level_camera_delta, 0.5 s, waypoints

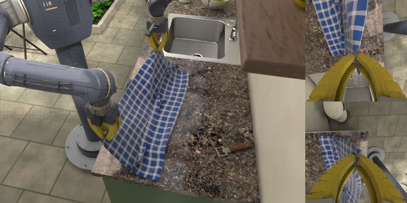R -156 677 475, 0 100 0, -94 0 34, 1. L 28 676 991, 5 100 -3, -94 6 33, 1. Camera 837, 0 73 68, 100 0 0

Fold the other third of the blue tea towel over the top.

R474395462500502501500 L484394459496502489499
